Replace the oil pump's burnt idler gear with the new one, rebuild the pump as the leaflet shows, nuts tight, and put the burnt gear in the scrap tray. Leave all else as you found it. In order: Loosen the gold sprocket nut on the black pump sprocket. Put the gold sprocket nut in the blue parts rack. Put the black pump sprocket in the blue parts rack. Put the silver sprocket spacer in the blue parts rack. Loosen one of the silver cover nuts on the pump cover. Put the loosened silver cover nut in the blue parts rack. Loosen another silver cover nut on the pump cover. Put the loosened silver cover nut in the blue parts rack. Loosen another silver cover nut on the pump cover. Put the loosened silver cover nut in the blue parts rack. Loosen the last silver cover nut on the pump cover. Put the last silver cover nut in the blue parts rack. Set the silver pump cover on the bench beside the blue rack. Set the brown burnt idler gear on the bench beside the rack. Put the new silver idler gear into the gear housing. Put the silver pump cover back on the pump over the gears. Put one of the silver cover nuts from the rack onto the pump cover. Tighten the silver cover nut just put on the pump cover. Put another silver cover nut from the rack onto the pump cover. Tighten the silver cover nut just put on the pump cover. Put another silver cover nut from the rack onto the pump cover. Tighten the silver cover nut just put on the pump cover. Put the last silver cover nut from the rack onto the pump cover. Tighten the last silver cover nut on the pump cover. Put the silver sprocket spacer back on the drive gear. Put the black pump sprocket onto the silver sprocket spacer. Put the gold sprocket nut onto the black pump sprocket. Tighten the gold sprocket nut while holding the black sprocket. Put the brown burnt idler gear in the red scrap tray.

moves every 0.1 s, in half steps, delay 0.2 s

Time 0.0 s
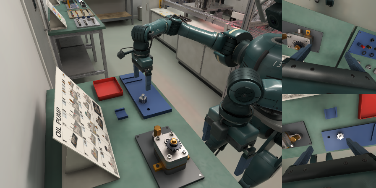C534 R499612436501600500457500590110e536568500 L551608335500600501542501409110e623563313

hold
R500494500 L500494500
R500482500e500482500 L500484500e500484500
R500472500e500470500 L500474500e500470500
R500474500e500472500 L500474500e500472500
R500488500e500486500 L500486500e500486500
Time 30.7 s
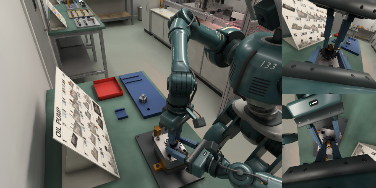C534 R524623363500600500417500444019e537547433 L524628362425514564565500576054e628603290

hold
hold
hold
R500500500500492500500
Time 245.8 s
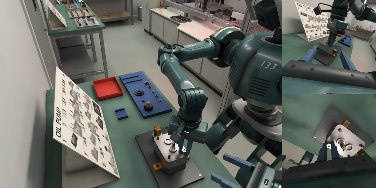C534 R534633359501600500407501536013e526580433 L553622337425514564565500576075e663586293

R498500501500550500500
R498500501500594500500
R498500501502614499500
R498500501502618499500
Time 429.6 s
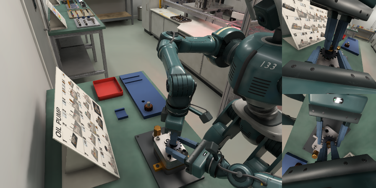C534 R525623362500600500458500409012e526568437 L524628362425514565565500576054e628602290

R499498498500580500500
R499498498499546498500e503490501
R499498498499530498500
R500498500500526500500
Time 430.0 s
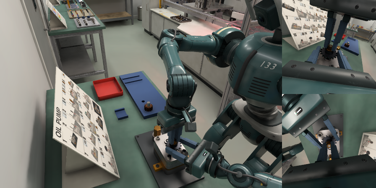C534 R525623362500600500410500456013e526566436 L524628362425514565566500576054e628602290

R500498500500526500500
R500498500500526500500
R504500498500524500500e511472496
R505500497500524500500e536426487
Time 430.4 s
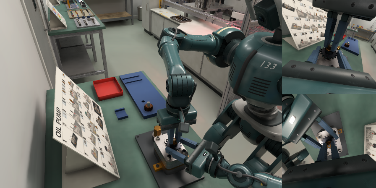C534 R525623362500600500403500475013e526565436 L524628362425514565566500576054e628602290

R502500499500516500500e536432487
R502498499500506500500
R500498500500502500500
hold
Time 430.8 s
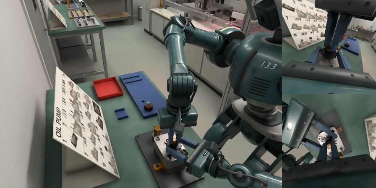C534 R525623362500600500401500489014e532554435 L524628362425514565565500576054e628602290

R500498500500500500510 L498500501500498500521
R500498500500500500506
hold
hold
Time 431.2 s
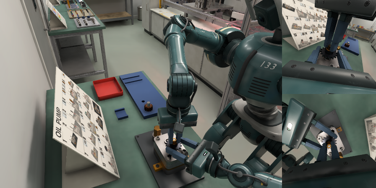C534 R525623362500600500401500489018e532554435 L524628362425514564565500576058e628602290

R500502500
hold
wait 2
R500480500 L517496486
R498460505500496500500 L535494469
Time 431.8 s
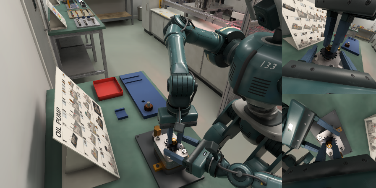C534 R525623362500600500401500490020e532554435 L524628362425514564565500576075e628603290

R494456526500472500500 L552490458
R487462551500444500503 L560490451
R480474575501420502500 L561490448
R477484588499404503500 L561488448
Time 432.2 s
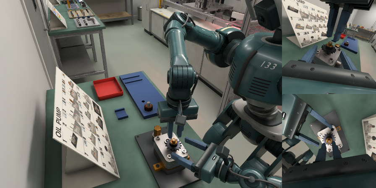C534 R524616366500600500403500474020e530550441 L532626355424514564565500576075e641597289

R476492593501396502500 L561488448
R476496593503396501500 L560490451
R475500591503396501500 L547492461
R476502593503396501500 L532494471
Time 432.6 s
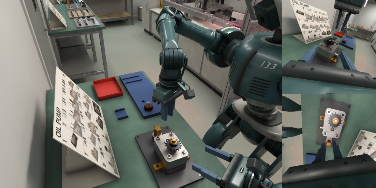C534 R520613383499600500438499422023e525550457 L544624344424514564564500576075e654591290

R476506593503396501503 L520496482
R476510593501396502500 L514498488
R477516595503396501500e504528591
R475520596503396501500
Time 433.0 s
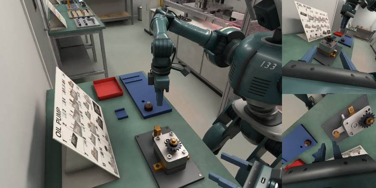C534 R515613404500600500513500401023e521555478 L552622338424514564565500576075e663586292

R476530593503396501500
R477546590503400501500
R481560574503418501500
R486568553502440499503
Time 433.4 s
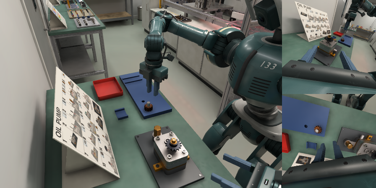C534 R510618425500600500580500441026e523563498 L553622337425514564565500576075e663586293

R493558529502466499500
R497542511501486502500
R499526503e500502500
R500516500
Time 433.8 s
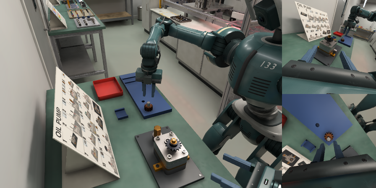C534 R507631437500600500599500484029e526572509 L553622337425514564565500576075e663586293

R500508500
R502504499
R499502498
hold
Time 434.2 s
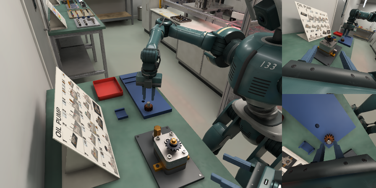C534 R507636437500600500599500486029e526573509 L553622337425514564565500576075e663586293

R500500500
hold
R500502500
R499514498
R499528498
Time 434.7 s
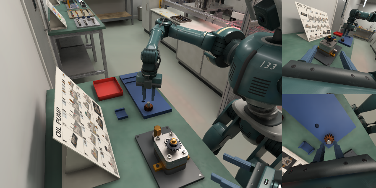C534 R507636437499600500599500485029e526573509 L553622337425514564565500576075e663586293

R500530500501500497500
R500526500
R500518500500500500500
R500512500
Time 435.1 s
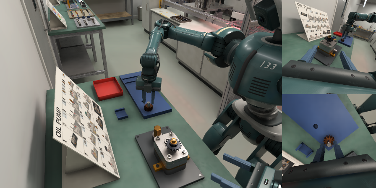C534 R507642437501600500599499485029e525576508 L553622337424514564565500576075e663586293

R500506500
R500504500
R500502500500500500479
hold
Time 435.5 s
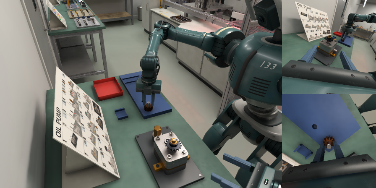C534 R507644437500600500599500485029e525576508 L553622337424514564565500576075e663586293

hold
hold
hold
hold
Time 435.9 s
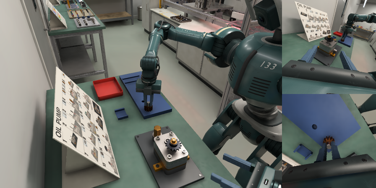C534 R507644437500600500599500485016e525576508 L553622337424514564565500576075e663586293

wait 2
R500478500
R499456503
R493440508500506500500
R482434517500516500500
R455438538500538500500
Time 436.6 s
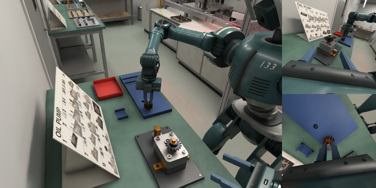C534 R507639437500600500599500485015e526575508 L553622337425514564565500576075e663586293

R429450562500558500500e519484526
R416466576500570500500e518488524
R409478580501576502500
R408488582501576502500
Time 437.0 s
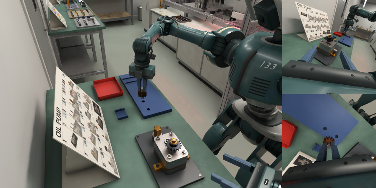C534 R497627445501600500591499459015e529571513 L553622337424514564565500576075e663586293

R407496583500576500500
R407502583500576500500
R409506580501576502500
R418512570501570502500
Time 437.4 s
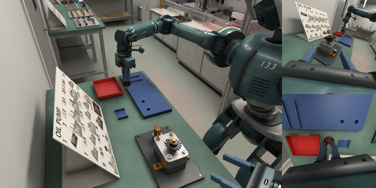C534 R477623463501600499553499415015e530571515 L553622337424514564565500576075e663586292

R431518561503558501500
R452522542503540501500
R471522523501522502500
R487518509501510502500
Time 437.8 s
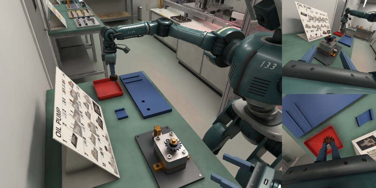C534 R459626479501600499503499400015e526573510 L553622337424514564565500576075e663586293

R496512502
R500508500
R500506500
hold
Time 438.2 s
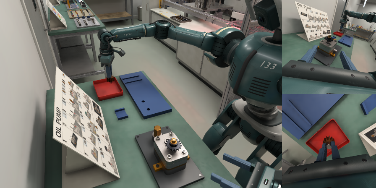C534 R455630482500600500492500400015e525575507 L553622337424514564565500576075e663586293

hold
hold
R501518497
R501538497e497510499
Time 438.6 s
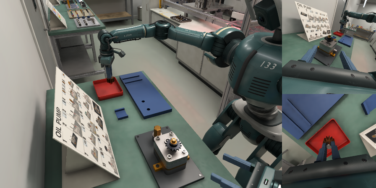C534 R455631483500600500492500400015e525575507 L553622337424514564565500576075e663586292

R500546500e496508497
R500544500e497516499
R500534500e497516499
R500522500e500508500
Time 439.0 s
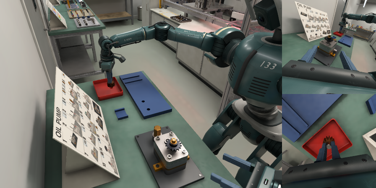C534 R455639482500600500492500400015e525577507 L553622337425514564565500576075e663586292

R500512500
R502506499
R500504500
R500506500500500500517
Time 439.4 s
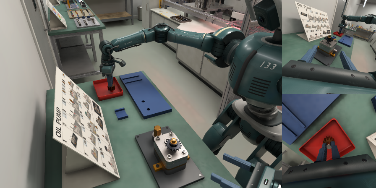C534 R455644482500600500492500400015e524580507 L553622337425514564565500576075e663586293

L500500500
R500506500
hold
hold
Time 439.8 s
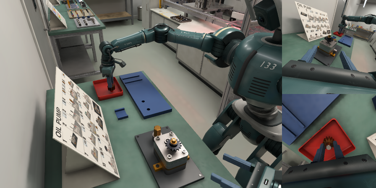C534 R454645482500600500492500400032e524580507 L553622337424514564565500576075e663586293

hold
R500474500
R502444499500500500505
R507412501
R513396502500500500515
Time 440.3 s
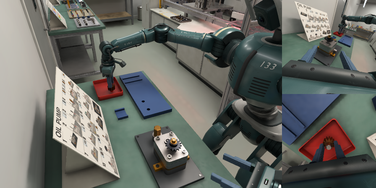C534 R455643482500600500492500400032e524579507 L553622337425514564565500576075e664586293

R521406505
R531428506499500498519
R535452506
R535468506500500500519
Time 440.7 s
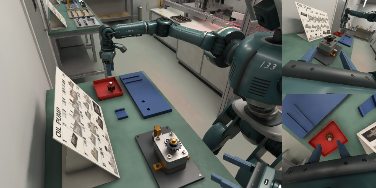C534 R457622483499600500492500400050e527572510 L553622337424514564565500576075e664586293

R535482506
R535488506500500500519
R536492508
R536496508499500498520
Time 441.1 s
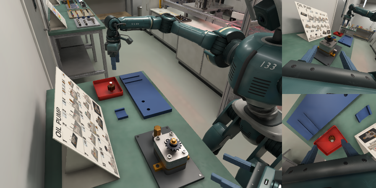C534 R465615484499600500492500400078e532570517 L553622337425514564565500576075e664586293

R535504506e521502525
R532508505502500499509e519502522
R525514504e513504516
R515518503
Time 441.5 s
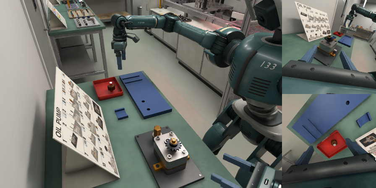C534 R474614485500600499492499400106e537571523 L553622337425514564565500576075e663586293

R504512500
hold
R500500500
hold
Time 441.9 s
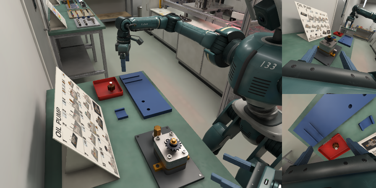C534 R477617486500600500492500400110e539572526 L553622337425514564565500576075e663586293

hold
hold
hold
hold
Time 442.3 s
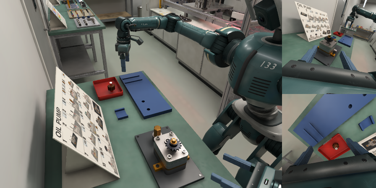C534 R477617486500600500492500400110e539572526 L553622337425514564565500576075e663586293

hold
hold
hold
hold
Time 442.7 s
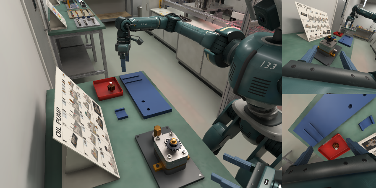C534 R477617486500600500492500400110e539572526 L553622337424514564565500576075e663586293

done
